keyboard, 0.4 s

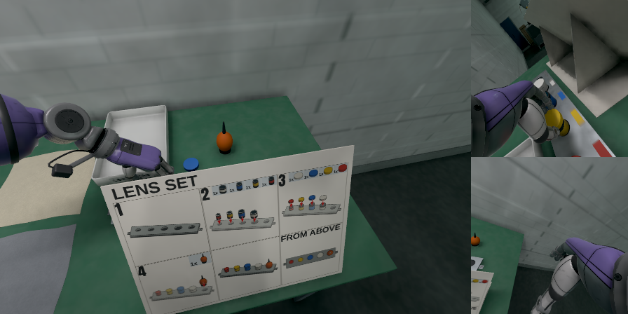R 324 45 209, 0 100 0, 21 0 98, 96, tips 15 -12 123, 21 106 124, 4 106 125, -13 107 122. L -207 456 296, 0 100 0, -99 0 -14, 34, tips 15 -22 124, 23 -71 125, 6 -70 125, -10 -43 56. Base. Head 12 50. Camera 539, 0 77 64, 100 0 0

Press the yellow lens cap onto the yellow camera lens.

L> a1 f6 w3 x15
